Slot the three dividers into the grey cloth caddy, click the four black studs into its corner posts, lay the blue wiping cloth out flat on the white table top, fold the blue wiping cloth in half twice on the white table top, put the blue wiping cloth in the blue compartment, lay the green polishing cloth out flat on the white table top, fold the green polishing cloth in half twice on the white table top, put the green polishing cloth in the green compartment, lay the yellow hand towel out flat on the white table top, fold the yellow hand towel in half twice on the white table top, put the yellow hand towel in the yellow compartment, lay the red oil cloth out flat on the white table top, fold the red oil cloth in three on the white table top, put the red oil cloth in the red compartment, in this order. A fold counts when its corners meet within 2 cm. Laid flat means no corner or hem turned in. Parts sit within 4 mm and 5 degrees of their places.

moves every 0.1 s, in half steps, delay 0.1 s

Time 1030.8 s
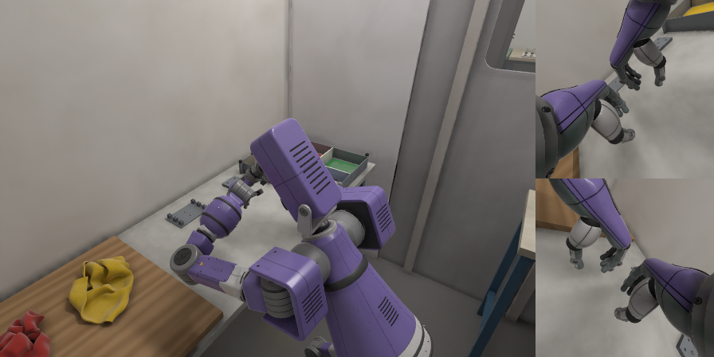C532 R463707525498600500400498493034t515522624i521571625m504572625r487572621e557689532 L457707503498600502565502424034t515478624i521429625m504429625r487428622e438683423

B495529511
B495527510
B495525510
B495524509
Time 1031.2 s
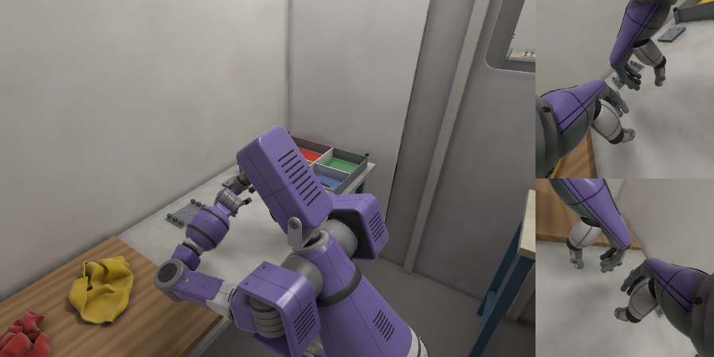C532 R453707512498600500401498490034t515522624i521571625m504572625r487572621e546689521 L448707489498600502567502426034t515478624i521429625m504429625r487428622e431683409

B496522508
B497520508
B497518508
B497516506
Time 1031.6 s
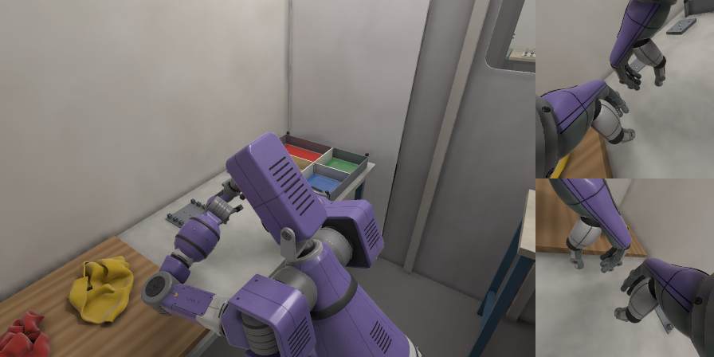C532 R446707501498600500401498487034t515522624i521571625m504572625r487572621e538689512 L441707479498600502569502428034t515478624i521429625m504429625r487428622e426683397

B497514505
B498512505
B498511504
B499509503
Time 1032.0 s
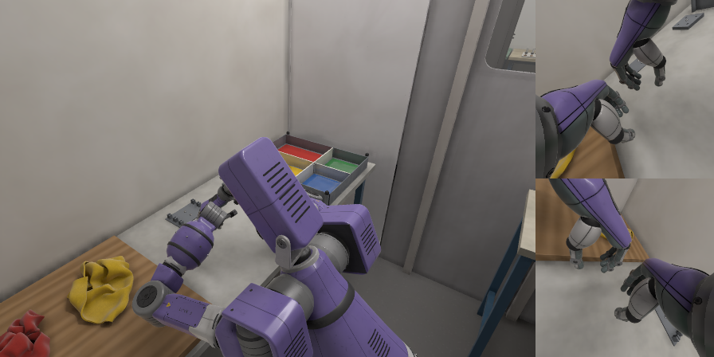C532 R441707494498600500401498486034t515522624i521571625m504572625r487572621e533689506 L437707472498600502570502429034t515478624i521429625m504429625r487428622e423683389

B499507503
B499505502
hold
hold
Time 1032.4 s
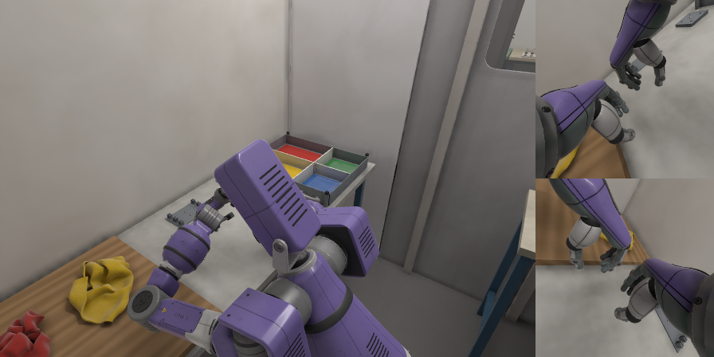C532 R439707491498600500401498485034t515522624i521571625m504572625r487572621e531689503 L435707468498600502571502429034t515478624i521429625m504429625r487428622e422683385

hold
hold
hold
L492502481503498503500
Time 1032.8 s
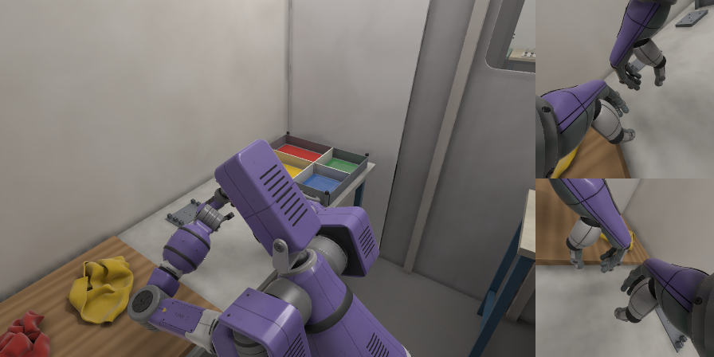C532 R439707491498600500401498485034t515522624i521571625m504572625r487572621e531689503 L435707468498600501571502429034t515478624i521429625m504429625r487428622e422683385

L481504461506496507500t500501500i500499500m500499500r500499500
L470504437510496510500
L462502420513494511500t500502500i500498500m500499500r500498500
L456500413513492513500m500499500e477508398
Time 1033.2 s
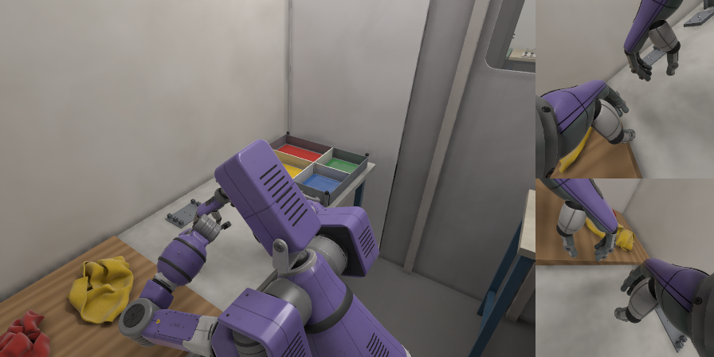C532 R439707491498600500401498485034t515522624i521571625m504572625r487572621e531689503 L430708459492599507572511431035t515478624i521428625m504428625r487427622e419685377

L455498416512492516500t500502500m500499500
L453502416512494516500m500499500
L452504414511492514500i500499500m500499500r500499500
L453508416511492514500m500499500e509500385
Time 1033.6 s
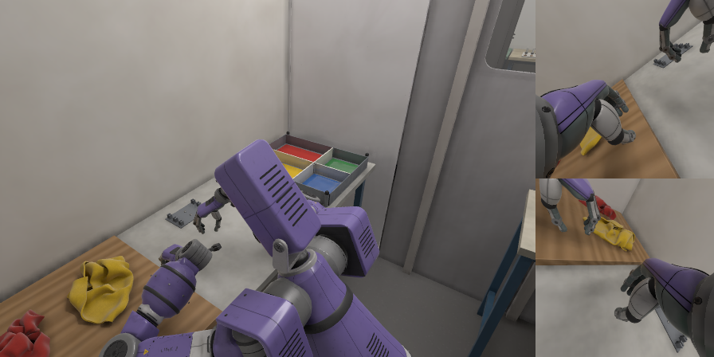C532 R439707491498600500401498485034t515522624i521571625m504572625r487572621e531689503 L419708440480597516574526437038t515480624i521427625m504427625r487426622e415687354

L452512423514494515500
L449518425514494515500
L448522432512494518500
L448526432513494520500
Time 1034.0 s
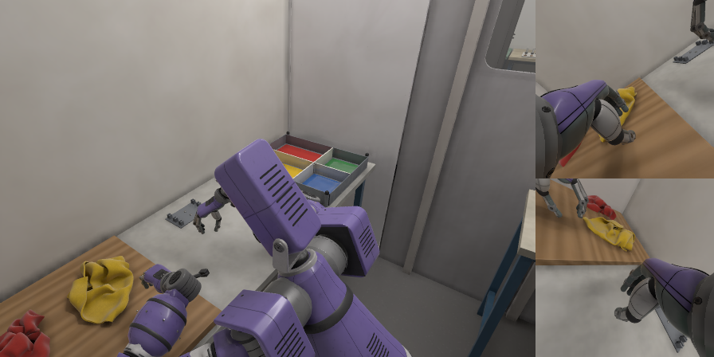C532 R439707491498600500401498485034t515522624i521571625m504572625r487572621e531689503 L408710424468592524573540444039t515480624i521426625m504426625r487425622e419687329

L453530435512494518500
L453532437512494518500
L452532439514494517500
L449532438515494519500
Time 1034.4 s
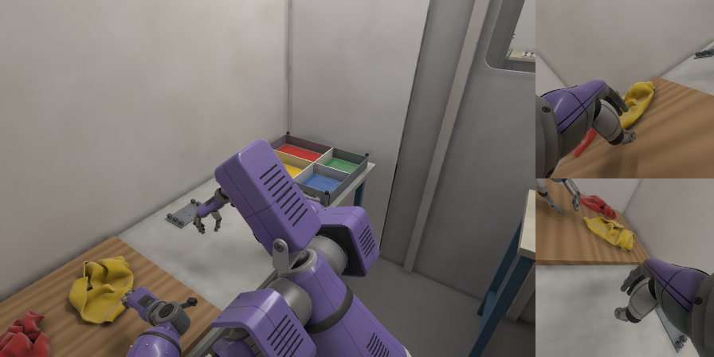C532 R439707491498600500401498485034t515522624i521571625m504572625r487572621e531689503 L397716410455584531568555452039t515480624i521426625m504426625r487425622e429684309

L451528437512494518500
L464520449509496514500
L475514461508496510500
L487508480503498505500
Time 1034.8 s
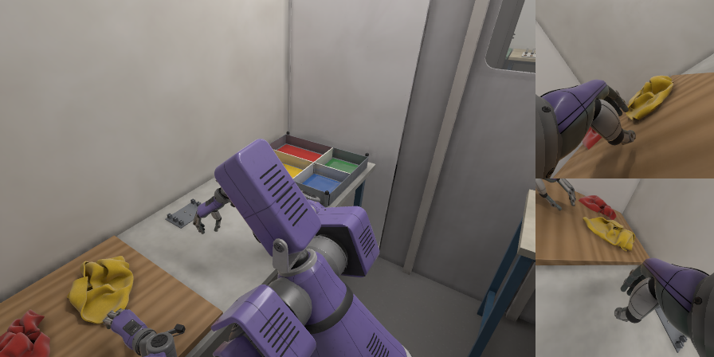C532 R439707491498600500401498485034t515522624i521571625m504572625r487572621e531689503 L387721398444575536563567459039t515480624i521426625m504426625r487425622e435679299

hold
L498500500
hold
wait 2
R486494485499498504500i500501500r500501500 L505486503500502498500
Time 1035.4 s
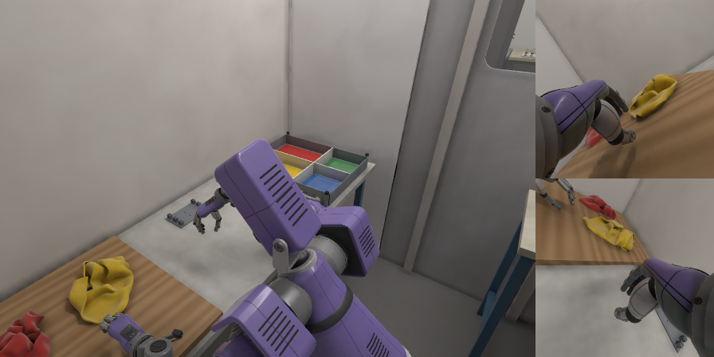C532 R439707491498600500401498485034t515522624i521571625m504572625r487572621e531689503 L386722396443573536562568460039t515480624i521426625m504426625r487425622e436678298

R472486467498494509500t500498500i500502500m500502500r500502500 L509470504497506495500
R458478450499490513500 L512454506494510491500
R447472438497488515500t500497500i500502500m500502500r500502500 L514442507492514490500
R442472433496486517500 L518438508492514490500
